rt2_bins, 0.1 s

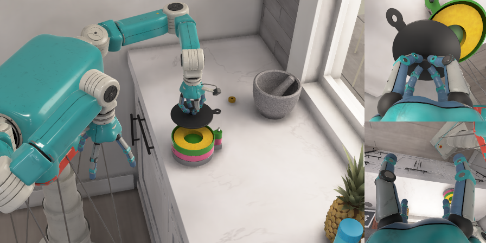R 351 -231 360, 0 0 -100, 0 100 0, 126, tips 0 -73 123, 72 0 123, 0 72 123, -72 0 123. L 404 278 138, 1 6 -100, 69 -73 -3, 17, tips 0 15 122, 15 0 123, 0 -15 122, -15 0 122. Base. Camera 839 -1039 1284, -25 71 -66, 94 35 2

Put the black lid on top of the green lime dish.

0 128 128 128 128 128 128 0 128 128 128 128 128 128 128 128 128 128 128 128 129 111 129 128 128 132 250 128 128 128 128 128 128 128 128 128 128 128 128 128 128 128
